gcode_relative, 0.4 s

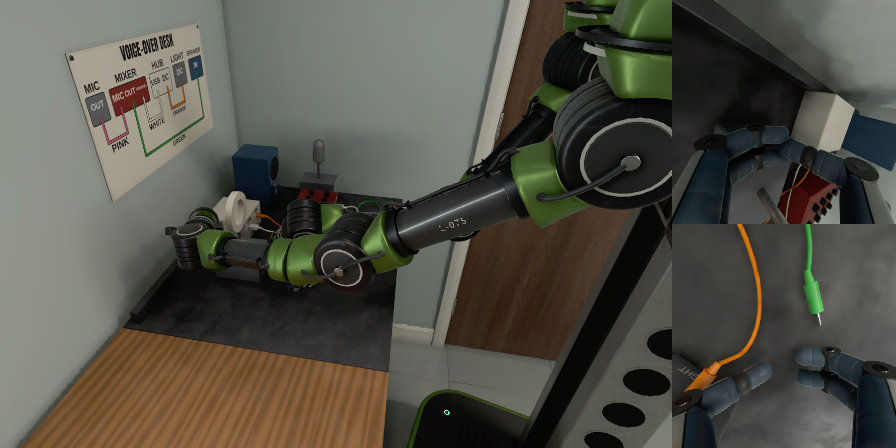R 605 63 12, 0 0 -100, -92 40 0, 23, tips 0 -21 129, 12 20 130, -12 19 131. L 818 78 91, 37 -54 -76, 38 -65 65, 0, tips 0 4 128, 12 -4 129, -12 -2 129. Base. Camera 194 720 688, 33 -77 -54, -91 -41 2

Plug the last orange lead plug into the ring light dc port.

T1 G91 G1 X-2.2 Y2.5 Z20.4 A-0.1 B0.4 C3.0 S23.4
